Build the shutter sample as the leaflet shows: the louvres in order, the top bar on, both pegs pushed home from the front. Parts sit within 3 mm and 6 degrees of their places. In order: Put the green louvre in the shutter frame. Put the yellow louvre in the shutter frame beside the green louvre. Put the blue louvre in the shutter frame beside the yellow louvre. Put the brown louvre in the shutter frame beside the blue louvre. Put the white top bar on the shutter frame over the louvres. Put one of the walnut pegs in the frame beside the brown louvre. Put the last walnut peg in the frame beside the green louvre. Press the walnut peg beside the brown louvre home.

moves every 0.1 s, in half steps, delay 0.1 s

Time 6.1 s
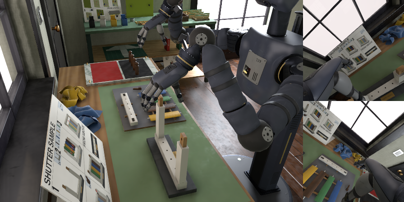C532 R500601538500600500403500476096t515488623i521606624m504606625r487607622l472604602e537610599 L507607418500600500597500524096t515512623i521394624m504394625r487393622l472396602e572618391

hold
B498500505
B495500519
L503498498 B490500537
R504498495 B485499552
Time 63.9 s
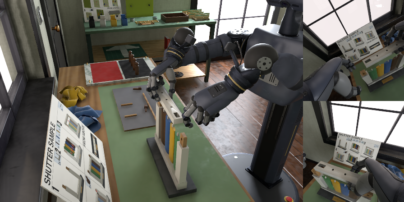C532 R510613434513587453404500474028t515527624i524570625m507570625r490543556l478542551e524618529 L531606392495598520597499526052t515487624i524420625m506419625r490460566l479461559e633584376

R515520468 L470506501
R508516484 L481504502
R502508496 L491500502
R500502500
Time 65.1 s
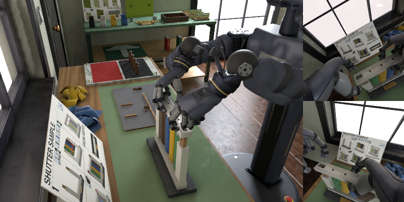C532 R514618425512587453403500475028t515527624i524570625m507570625r490543556l478542551e526619523 L523610394495598520597500526051t515486624i524420625m506420625r490460566l479461559e626585378

L494536518t500495500i500505500m500505500
R501500502 L498530507i500505500m500505500
L500518500t500496500i500505500m500505500
L500508500t500497500i500505500m500505500
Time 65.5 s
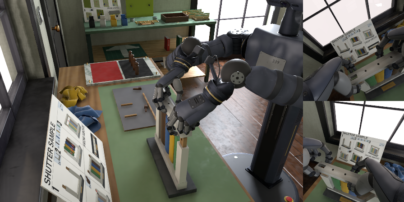C532 R515618426512587453403500475028t515527624i524570625m507570625r490543556l478542551e526619524 L522618397495598520597499526041t515481624i524426625m506426625r490460566l479461559e625587378

Rt504527490i498486496 Lt500497500i500505500m500505500
Lt499497500i500505500m500505500
Lt499497500i500505500m500505500
Lt500501500i500501500m500501500
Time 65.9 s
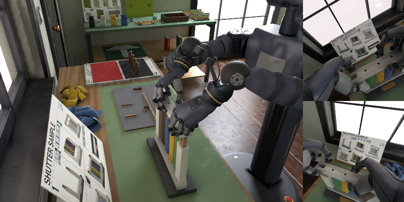C532 R515618426512587453403500475028t516527624i524570625m507570625r490543556l478542551e526619524 L522618397495598520597500526032t515479624i524431626m506431625r490460566l479461559e625588378

R500498500500502500500 Lt501490498i499505498m500504498r500500498l500500499
Lt502478494i499510497m499509496r500500497l500500497
Lt503470491i498514496m499513495r500500497
Lt503472491i498514496r500500497l501499497
R500500500 L500500500500500503500t503472491i498516496m500514495r500500497
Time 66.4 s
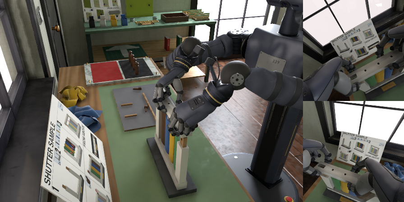C532 R515618426512587453403500475028t515527624i524570625m507570625r490543556l478542551e526619524 L522618397495598520597500526028t515476624i524433625m506433625r490460564l479461557e625588378

R503502500501502502500 L499502498r500500497l501499498
R502502499 Lr500500497l500500498
R499502498 L499502498500502500500
R500506500 L500506500i498515495r500499497l500500498
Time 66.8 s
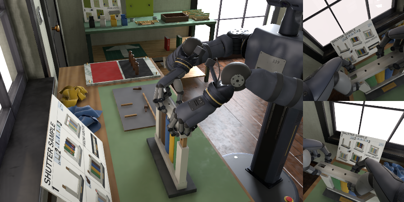C532 R515618426511588453403500476028t516527624i524570625m507570625r490543556l478542551e526619523 L522618397494598520597501526028t515476624i524433626m507433625r490460560l479460554e626588378

R500510500 L501510502
R500510500 L500510500
R501510502 L500510500r500499499l500499499
R500512500 L500512500
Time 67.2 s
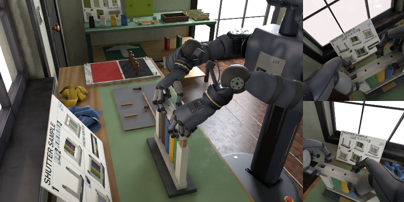C532 R515620426511588453403499476028t515527624i524570625m507570625r490543556l478542551e526620524 L522620397494598520597501525028t516476624i524433625m507433625r490459558l479460552e626589378

R500514500 L500514500
R500510500 L500510500r500499499l500499499
R501508502 L500510500
R501510502 L500510500
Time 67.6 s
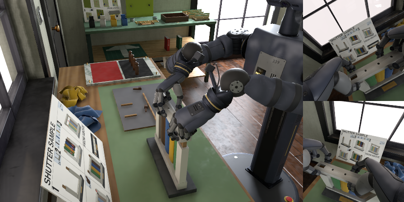C532 R515623426511588453403500476028t515527624i524570625m507570625r490543556l478542551e527622524 L522623397494598520597501525028t516476624i524433625m507433625r490458557l478458551e626591377

R500512500 L500512500
R500512500 L500510500
R500510500 L498510501
R500510500 L500510500
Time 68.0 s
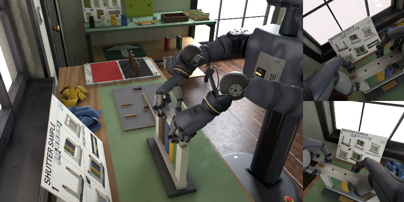C532 R515625426511588453403499476028t515527624i524570625m507570625r490543556l478542551e527624525 L522625397494598520597501525028t516476624i524433625m507433625r490458556l478458551e626592377

R500510500 L500510500
R500510500 L500512500
R500510500 L500512500
R500510500 L498512501
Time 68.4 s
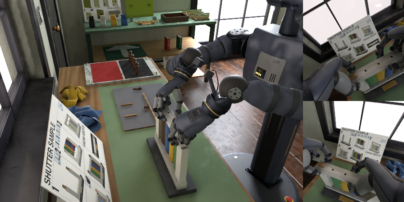C532 R515627426511588453403499476028t515527624i524570625m507570625r490543556l478542551e527625525 L522627397494598520597501525028t516477624i524433625m507433625r490458556l478458551e626593377

R498510501 L498508501
L498504501
hold
hold
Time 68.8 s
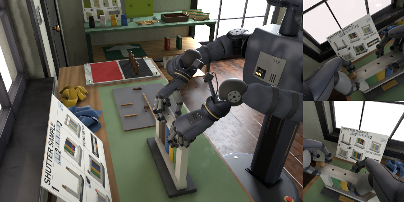C532 R515629426511587453403499476029t516527624i524570625m507570625r490543556l478542551e527626526 L522629397494598520597501525028t515477624i524433625m507433625r490458556l478458551e626594377

R500506500t502514496i499493498m499492497 L498502501t501485497i499507498m499507498
Rt500501500i500500501m500499500 L498504501t501500500i500501500m500501500
R500500500t500499500i500501500m500501500 L498498501t500501500i500499500m500499500
R500490500t500497500i500502500m500502500 L500486500t500502500i500497500m500497500
R499464498t500497500i500503500m500503500 L502462503t500503500i500496500m500496500e500476503
R500442500t500491500i500508500m500508500r500499502l500499501 L504444505t500506500i500491500m500492500r500501502l500501501
R503446500t500491500i500506500r500496504l501498505 L502448503t500507500i500491500m500491500r500503503l501503503
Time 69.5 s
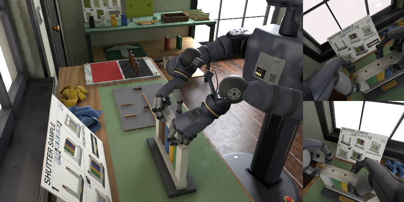C532 R514626426511588453403500476035t516523624i524573626m507573625r490543556l478542551e527624525 L521626397494598520597501525035t515480624i524430626m506430625r490458556l478458551e626592377

R502466499m500504500r500499505l500499503e495472494 L500466500t500504500m500493500r500501506l500501504
R498484497r500499503l501498505e496482498 L499484498i500497500r500500504l501502504
R497494500r500500502 Lr500501503l501501505
Rr500500502 L500498500r500500502
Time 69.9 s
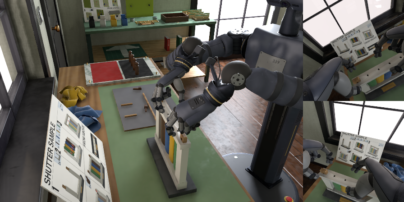C532 R514617426511588453403499476050t515514624i524579626m507579625r490541561l478540555e526618523 L522618397494598520597501525050t515486624i524421626m507421625r490460562l478460555e626588378

Rr500500502l500500502 Lr500500502l500500503
Ri500501500r500500502 Lr500500502
Rt500497501i499505501m499495498r500500502 Lr500500502
Rt499489501i496513501m498482489r500500502
